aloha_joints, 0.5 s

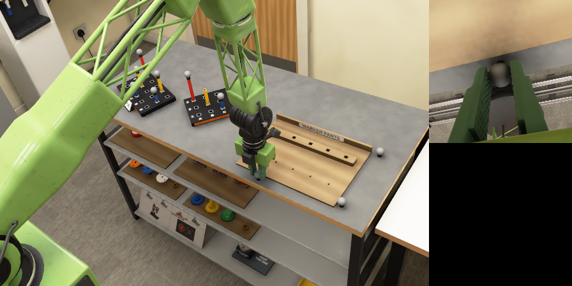R joints 9 61 116 2 3 -11, 750 -113 13, 0 0 -100, 0 -100 0, 23. Torso joints 816. Base. Camera 32 -697 1034, 51 53 -68, 61 -78 -15
[0.164, 1.062, 2.019, 0.037, 0.061, -0.199, 0.22, 0.816, 0.000, 0.000, 0.000]

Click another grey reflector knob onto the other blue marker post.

[0.139, 1.016, 2.002, 0.017, 0.124, -0.153, 0.00, 0.816, 0.000, 0.000, 0.000]
